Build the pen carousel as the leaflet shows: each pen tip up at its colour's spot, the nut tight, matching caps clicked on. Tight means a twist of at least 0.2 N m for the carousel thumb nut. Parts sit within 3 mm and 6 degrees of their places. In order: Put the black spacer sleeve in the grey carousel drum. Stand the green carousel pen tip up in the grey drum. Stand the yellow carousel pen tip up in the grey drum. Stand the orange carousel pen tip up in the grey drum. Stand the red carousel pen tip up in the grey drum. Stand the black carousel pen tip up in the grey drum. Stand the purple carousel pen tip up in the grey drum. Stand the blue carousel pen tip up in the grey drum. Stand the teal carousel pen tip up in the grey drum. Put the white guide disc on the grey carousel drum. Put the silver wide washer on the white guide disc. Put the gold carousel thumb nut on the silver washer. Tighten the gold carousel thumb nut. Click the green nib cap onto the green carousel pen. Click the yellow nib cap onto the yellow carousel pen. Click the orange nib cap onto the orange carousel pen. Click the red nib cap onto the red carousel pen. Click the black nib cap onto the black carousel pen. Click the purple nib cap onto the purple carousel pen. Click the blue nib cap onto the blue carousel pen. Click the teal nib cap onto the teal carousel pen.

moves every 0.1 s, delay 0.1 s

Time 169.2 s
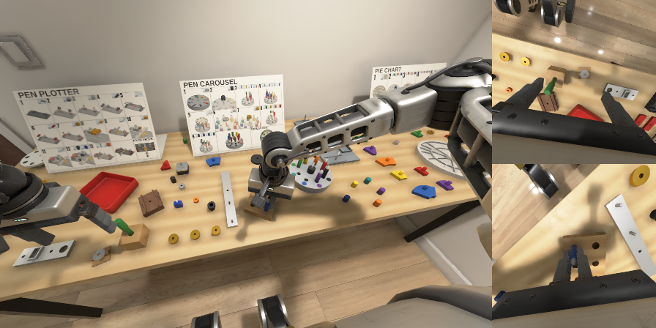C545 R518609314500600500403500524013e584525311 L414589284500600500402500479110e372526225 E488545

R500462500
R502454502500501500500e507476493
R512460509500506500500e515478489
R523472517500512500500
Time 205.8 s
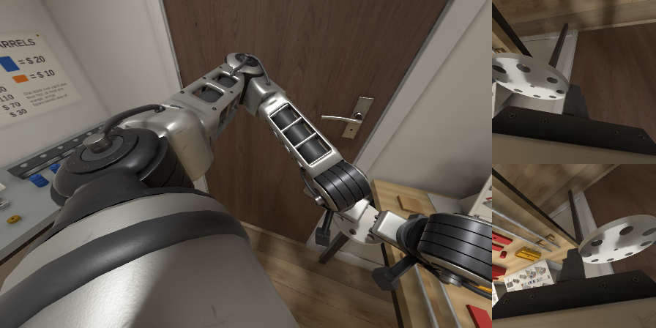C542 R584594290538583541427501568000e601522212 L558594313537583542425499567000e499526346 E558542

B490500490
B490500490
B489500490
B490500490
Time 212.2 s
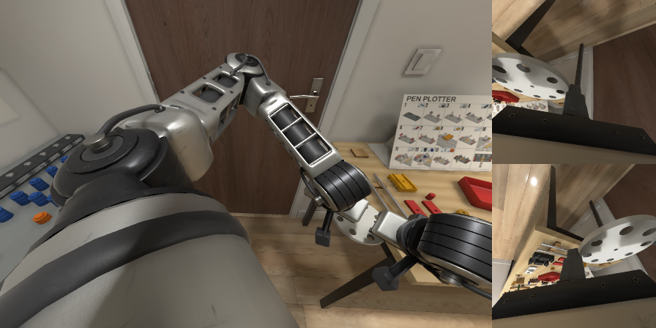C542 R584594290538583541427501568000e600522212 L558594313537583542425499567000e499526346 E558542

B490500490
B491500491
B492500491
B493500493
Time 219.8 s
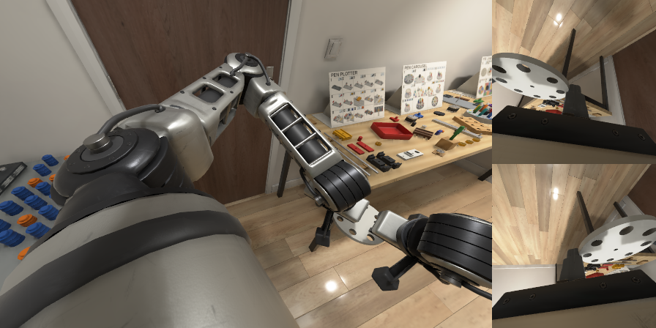C542 R584594290538583541427501568000e601522212 L558594313537583542425499567000e499526346 E558542

B484500485
B485501485
B487501487
B489500489
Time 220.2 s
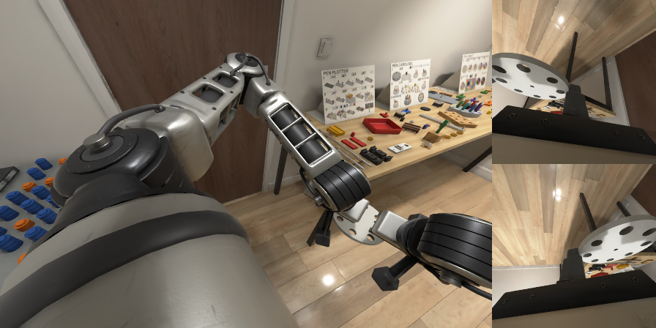C542 R584594290538583541427500568000e600522212 L558594313537583542425499567000e499526346 E558542

B492500492
B495500495
hold
hold
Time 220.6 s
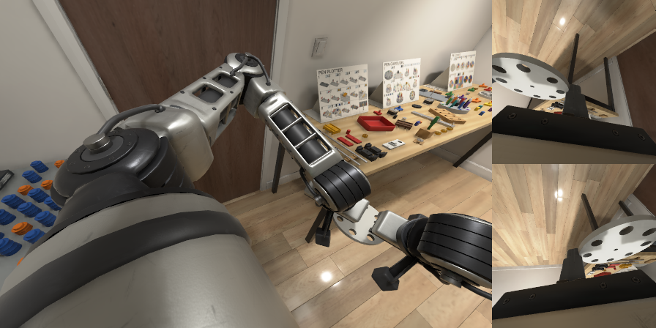C542 R584594290538583541427501568000e601522212 L558594314537583542425499567000e499526347 E558542

hold
hold
B501500499
B503500499
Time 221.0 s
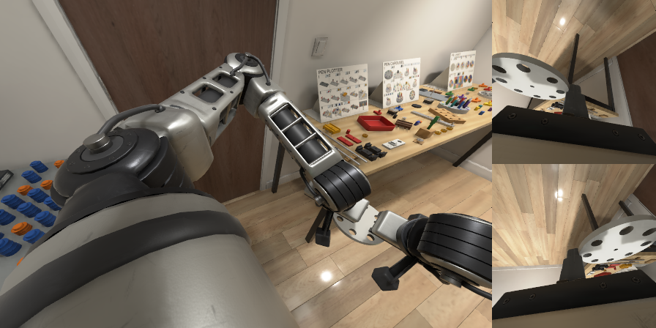C542 R584594290538583541427501568000e601522212 L558594313537583542425499567000e499526346 E558542

B505500499
B506500499
B507500499
B508500498
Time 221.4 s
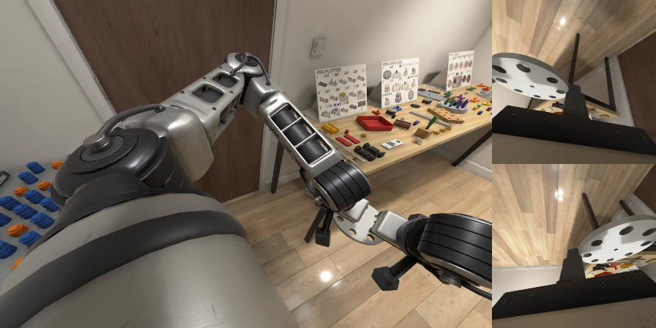C542 R584594290538583541427501568000e600522212 L558594313537583542425499567000e498526346 E558542

B509500498
B510500498
B511500498
B511500498
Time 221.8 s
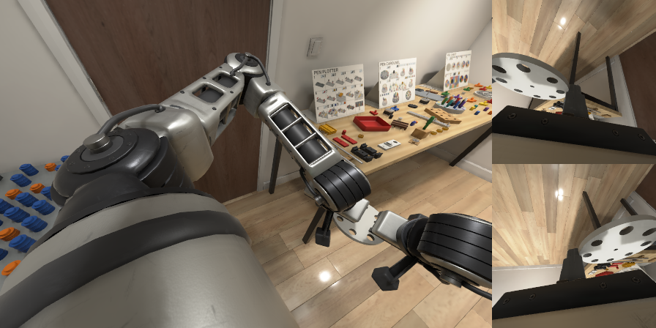C542 R584594290538583541427501568000e600522212 L558594313537583542425499567000e498526346 E558542

B510500498
B510500498
B509500498
B508500498
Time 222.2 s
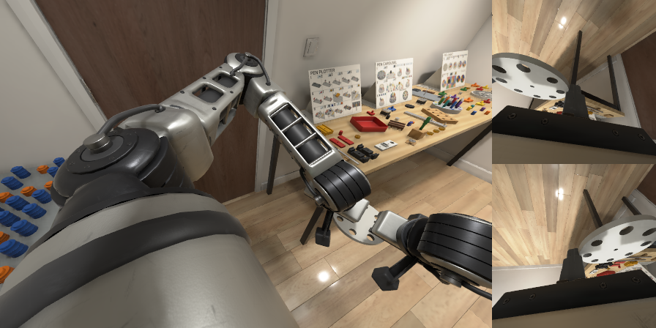C542 R584594290538583541427501568000e600522212 L558594313537583542425499567000e498526346 E558542

B507500499
B507500499
B505500499
B503500499
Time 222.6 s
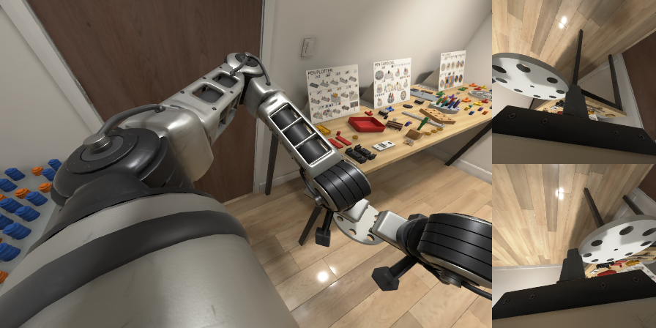C542 R584595290538583541427501568000e600522212 L558594313537583542425499567000e499526346 E558542

B502500500
hold
B502500500
B503500499
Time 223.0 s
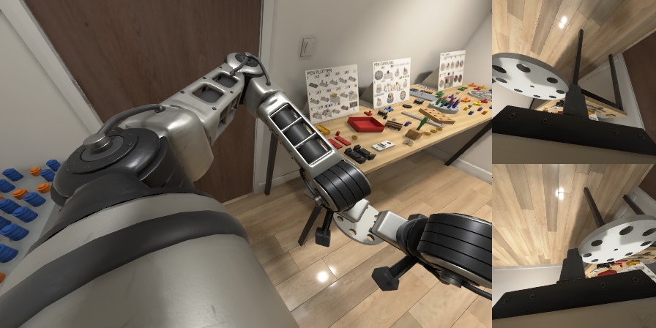C542 R584594290538583541427501568000e600522212 L558594313537583542425499567000e499526346 E558542

B504500499
B506500499
B507500499
B509500498
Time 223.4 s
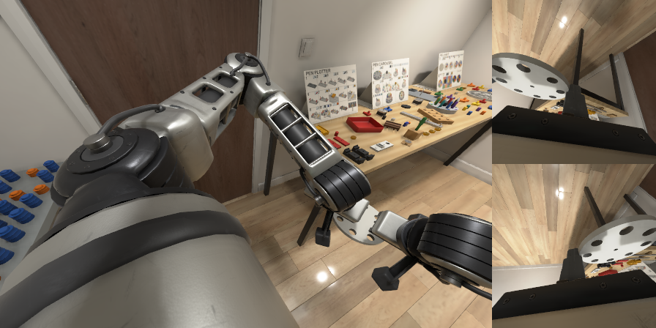C542 R584594290538583541427501568000e600522212 L558594313537583542425499567000e498526346 E558542

B509500498
B510500498
B510500498
B511500498
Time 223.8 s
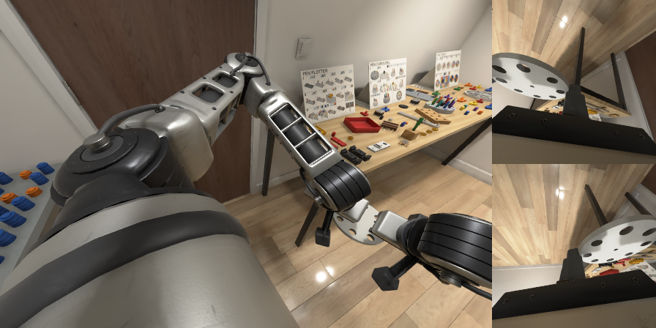C542 R584594290538583541427501568000e600522212 L558594313537583542425499567000e498526346 E558542

B511500498
B510500498
B509500498
B508500498
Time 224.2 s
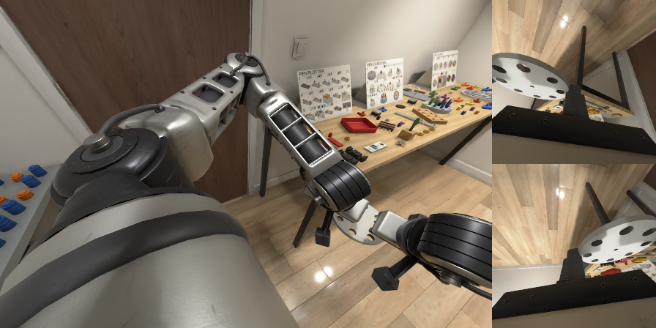C542 R584594290538583541427501568000e601522212 L558594313537583542425499567000e499526346 E558542

B508500499
B507500499
B505500499
B503500499
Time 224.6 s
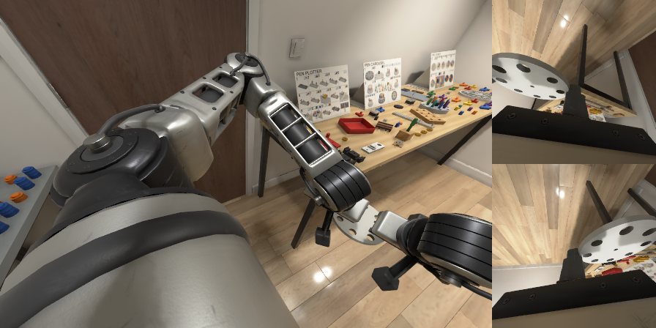C542 R584594290538583541427501568000e600522212 L558594313537583542425499567000e498526346 E558542

hold
B501500500
B502500500
B503500499
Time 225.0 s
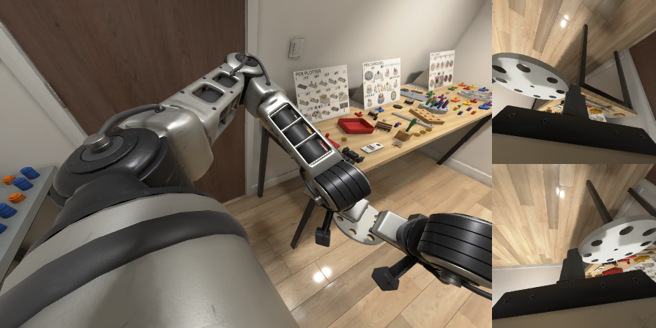C542 R584594290538583541427501568000e601522212 L558594313537583542425499567000e499526346 E558542

B504500499
B506500499
B507500499
B509500498
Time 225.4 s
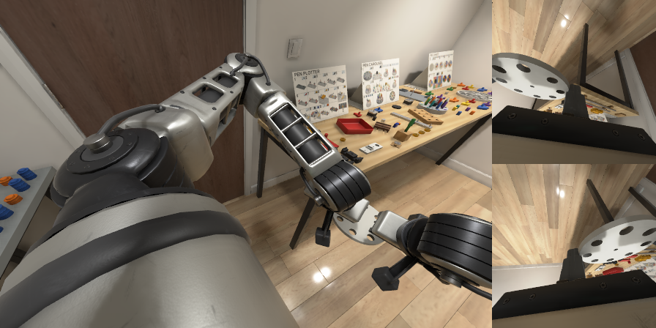C542 R584594290538583541427501568000e600522212 L558594313537583542425499567000e498526346 E558542

B509500498
B510500498
B510500498
B511500498
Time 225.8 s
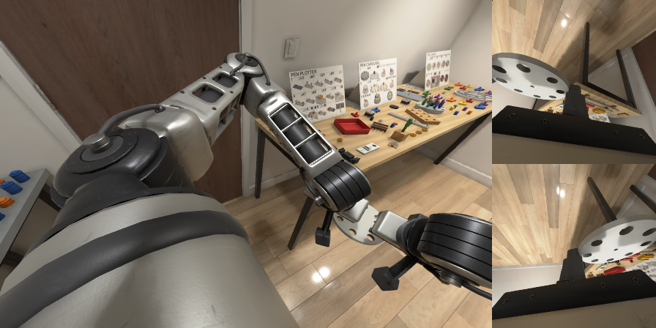C542 R584594290538583541427501568000e600522212 L558594313537583542425499567000e498526346 E558542

B510500498
B510500498
B509500498
B509500498
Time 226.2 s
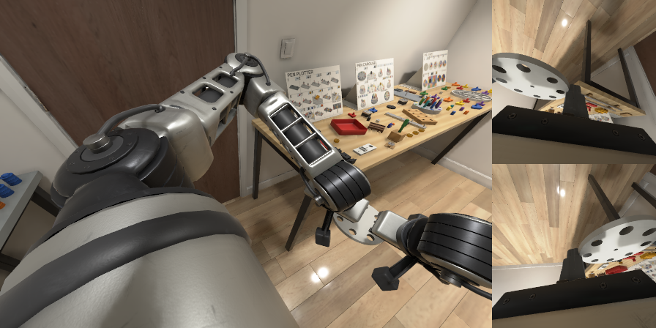C542 R584594290538583541427501568000e600522212 L558594313537583542425499567000e498526346 E558542

B508500499
B507500499
B505500499
B504500499
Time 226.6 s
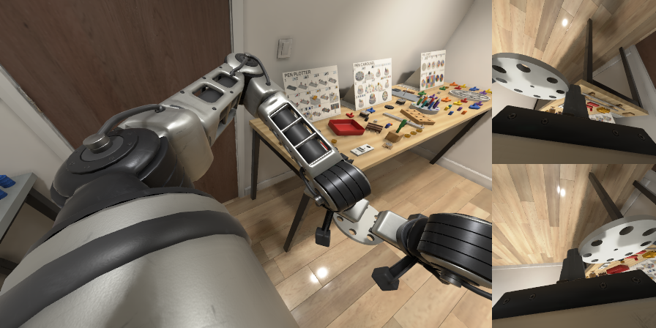C542 R584594290538583541427501568000e600522212 L558594313537583542425499567000e498526346 E558542

hold
hold
B501500500
B503500499
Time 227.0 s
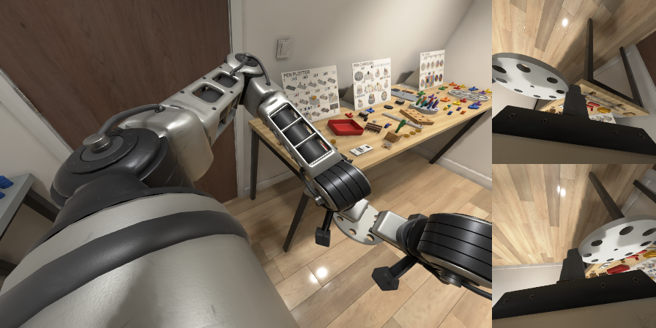C542 R584594290538583541427501568000e601522212 L558594313537583542425499567000e499526346 E558542

B504500499
B506500499
B507500499
B508500498
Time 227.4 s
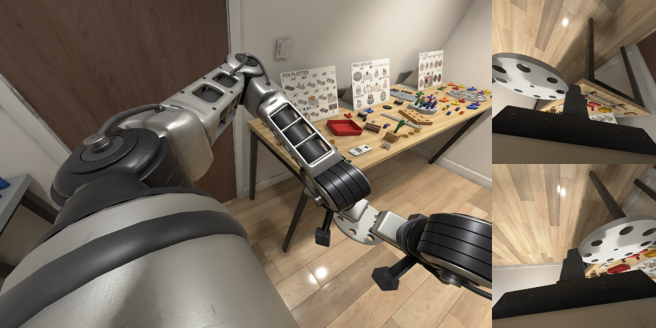C542 R584594290538583541427501568000e600522212 L558594313537583542425499567000e498526346 E558542

B509500498
B510500498
B511500498
B511500498
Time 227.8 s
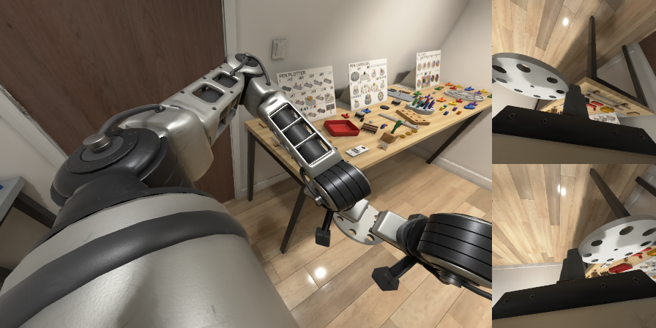C542 R584594290538583541427501568000e601522212 L558594313537583542425499567000e499526346 E558542

B510500498
B510500498
B510500498
B509500498
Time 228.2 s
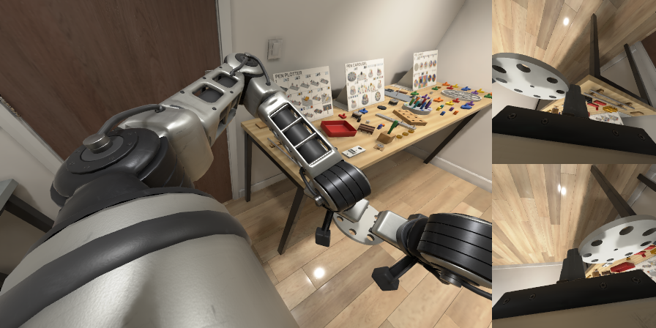C542 R584594290538583541427501568000e600522212 L558594313537583542425499567000e498526346 E558542

B507500499
B506500499
B505500499
B504500499
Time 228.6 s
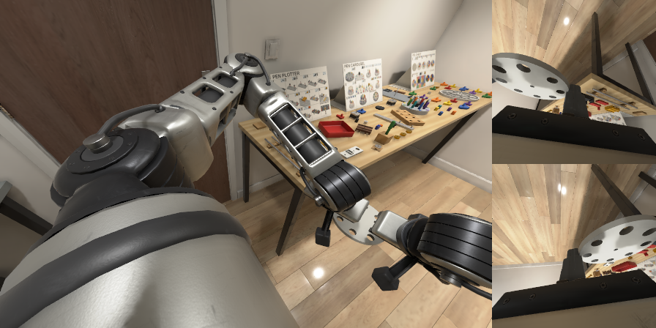C542 R584594290538583541427501568000e600522212 L558594313537583542425499567000e498526346 E558542

hold
B501500500
B501500500
B503500500
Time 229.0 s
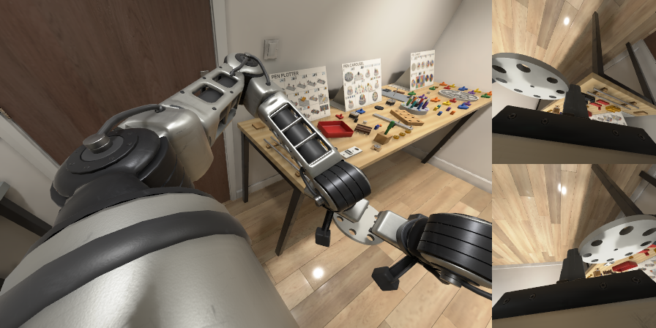C542 R584594290538583541427501568000e601522212 L558594313537583542425499567000e499526346 E558542

B505500499
B506500499
B507500498
B508500498
